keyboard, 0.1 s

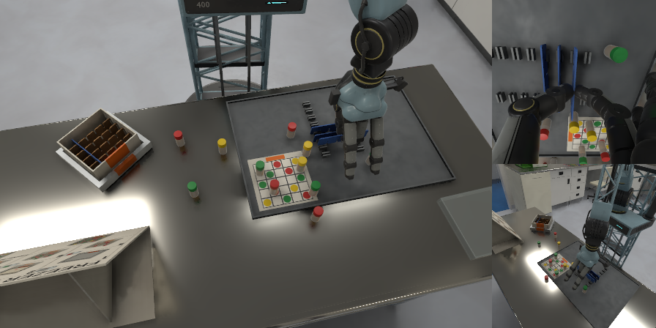R 237 647 469, 1 100 -3, 21 -3 -98, 0, tips 0 -12 175, 30 110 168, 0 9 178, -30 110 169. Camera 1583, 0 86 51, 100 0 0

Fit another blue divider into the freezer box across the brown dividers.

> a6 r19 s1 index 0 -3 2 ring 0 -3 2
